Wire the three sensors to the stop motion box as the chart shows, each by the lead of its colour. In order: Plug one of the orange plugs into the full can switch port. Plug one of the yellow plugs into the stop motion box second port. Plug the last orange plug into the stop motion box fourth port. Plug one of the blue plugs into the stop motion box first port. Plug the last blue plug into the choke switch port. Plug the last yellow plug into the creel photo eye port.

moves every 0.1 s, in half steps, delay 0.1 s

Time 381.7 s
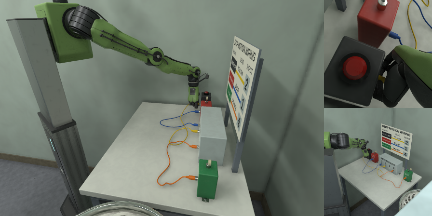C526 R553627513530585543471551419001t515535605i519557608m506544563r490543556e486543486

R500498500
R498498500
R496498500
R496500500500500500500
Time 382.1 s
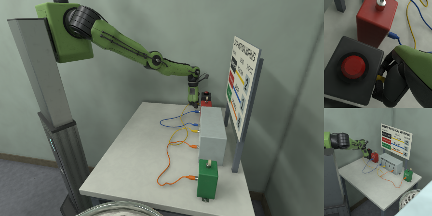C526 R553627513531586542471550418001t516535606i519557608m506544563r490543556e484547484

R496500500
Ri502488493m500501499
hold
hold
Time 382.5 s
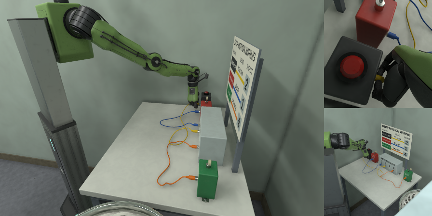C526 R553627513531586541471550418001t516534606i518557608m506545563r490543556e483548484

hold
hold
Rt501505498i501494497
Rt499500500i500499500
Rt500498500i500501500
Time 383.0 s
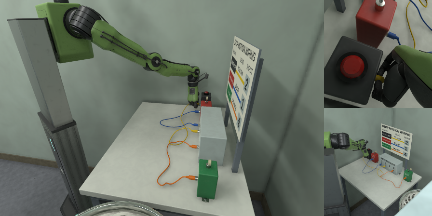C526 R553627513531586541471550418002t516534607i518557609m506545562r490543556e484548484

Rt500497501i500502500
R496500502500500500500t500496500i499503499
R498500502t500492499i499509499m500499503r500499502
R500500500t500493500i499510499m500499506r500499505
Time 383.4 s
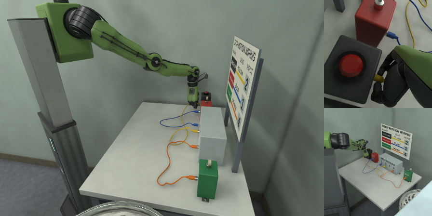C526 R552627514531586541471550418010t516528606i518562608m506545563r490542556e483548484

Rt500497500i499507500r500499506
Rt501500500i500502500m500500506r500499506
Rm500500506r500499505
R500496498m500499505
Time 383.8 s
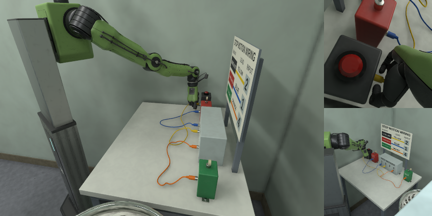C526 R552627513531586541471550418016t517525606i517569608m506544571r490541564e483548484

R497490494498500500500
R493484493496500500500r500500501
R491480491496500502500
R489476491496500502500
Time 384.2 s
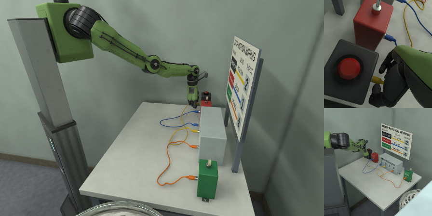C526 R551624512530587539471548417016t517525606i517569608m506543574r490540566e482552481

R483474491496500500500
R477474492496500500500
R475476492496500500500
R475478494496500500500
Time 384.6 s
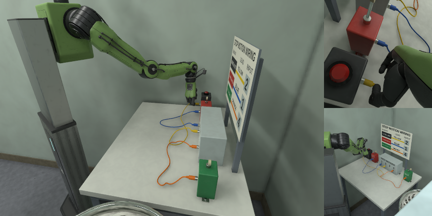C526 R547618510530588537471545416016t517525606i517569608m506543574r490540566e478558477

R476482496
R482488500498500502500
R490494501
hold
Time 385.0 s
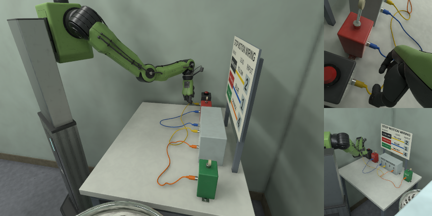C526 R543616509529589535471544415016t517525606i517569608m506543574r490540566e476561476

hold
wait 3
R500500502
hold
hold
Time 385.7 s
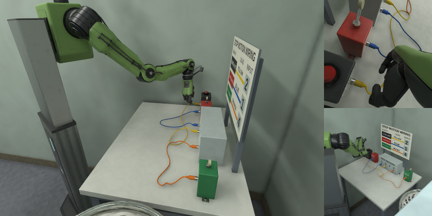C526 R543616510529589535471544415016t517525606i517569608m506543574r490540566e476561476

hold
R492492497498498502500t499493501i499508500
R483484491496496504500t498486508i498517510
R473476486494492505500t498483515i498520518
R467474485496488502500t498477515i499525513
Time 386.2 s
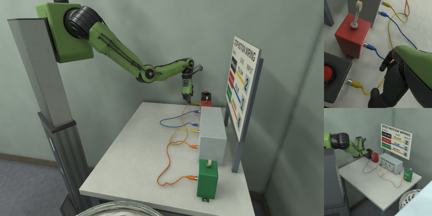C526 R540613508526590534472541413038t515512616i515586620m506543574r490540566e475562474

R469478485500482496500t500477508i500518504
R472484484503478488500t502484502i501511499
R468482481504476482500t500493499i500504499
R462478475506476479500t500497499
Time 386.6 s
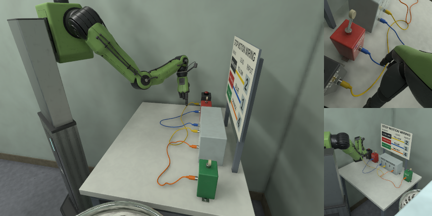C526 R533608505527588539489544411070t516489623i515606624m506543574r490540566e468570465

R457476466504478478500
R454476458502480478500t500499500
R455476452498482480500
R457480450497482484500
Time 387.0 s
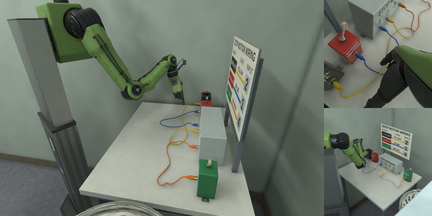C526 R524603496534582545509545411072t515487623i515606624m506543574r490540566e458576449

R459484447493484487500
R461486443491484487500
R465488443489480487500
R467492443489478487500
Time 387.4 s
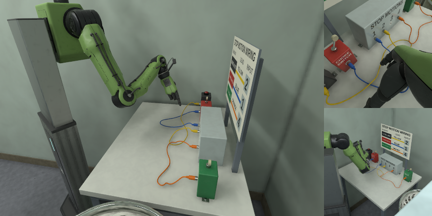C526 R516600485537581545526538411072t515488623i515606624m506543574r490540566e452576431

R469494441487478487500
R471496440483478489500
R474496438479480494500
R477498440478484496500
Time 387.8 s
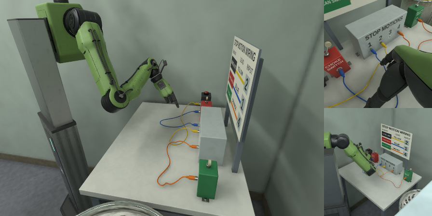C526 R510599471536584541542524413072t515488623i515606624m506543574r490540566e448569412

R481498445478488498500
R486498453480492500500
R490500461484494501500
R493502470486496501500
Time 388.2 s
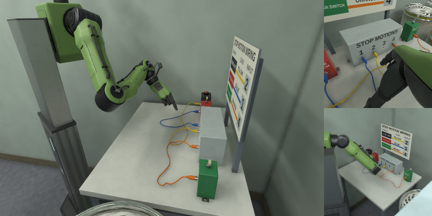C526 R506599460534589531548512413072t515488623i515606624m506543574r490540566e449561402

R496500482
hold
hold
hold
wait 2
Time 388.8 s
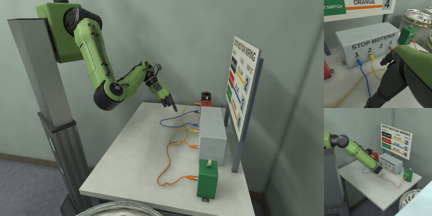C526 R506599458534590529549509413072t515488623i515606624m506543574r490540566e449560400

hold
R498500502
hold
R500500500
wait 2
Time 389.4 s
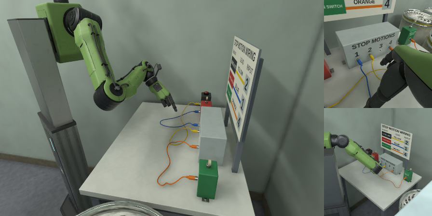C526 R506599458534590529549509413072t515488623i515606624m506543574r490540566e449560400

hold
hold
hold
hold
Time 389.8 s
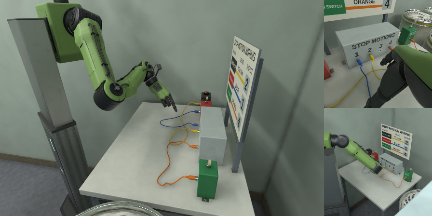C526 R506599458534590529549509413072t515488623i515606624m506543574r490540566e449560400

done
